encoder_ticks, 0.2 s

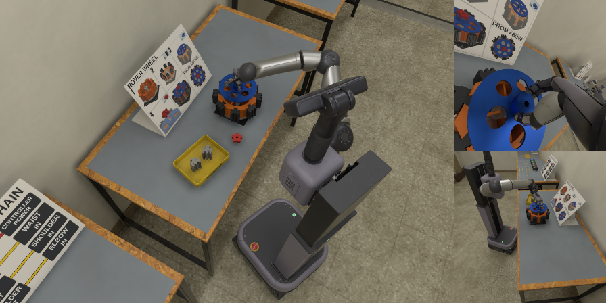R joints 124 33 64 101 -101 -79 93, 548 -90 966, 0 0 -100, 90 -44 0, 36, tips 12 13 104, 20 62 105, 4 62 105, -8 36 47. Torso joints 685. Base. Camera -202 561 2104, 39 -31 -87, -61 -79 1
3455,2429,2771,3202,894,1155,3103,36,12,13,104,20,62,105,4,62,105,-8,36,47,685,0,0,2048

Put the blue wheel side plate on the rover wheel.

3451,2428,2766,3207,887,1160,3111,21,14,43,96,18,47,102,5,47,101,-8,36,47,685,0,0,2048
